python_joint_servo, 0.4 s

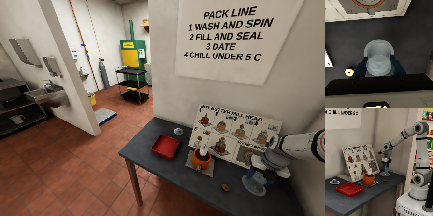R joints 11 7 125 0 48 -11, 440 -73 72, 0 0 -100, 1 -100 0, 54. Torso joints 433. Base. Camera 3 192 609, 76 40 -51, 47 -89 0
arm.servo_j([0.190, 0.125, 2.179, 0.001, 0.840, -0.196])
arm.gripper.move(0.054)
torso.move(0.433)
base.move(0.000, 0.000, 0.000)

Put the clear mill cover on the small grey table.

arm.servo_j([0.189, 0.133, 2.183, 0.001, 0.829, -0.195])
arm.gripper.move(0.048)
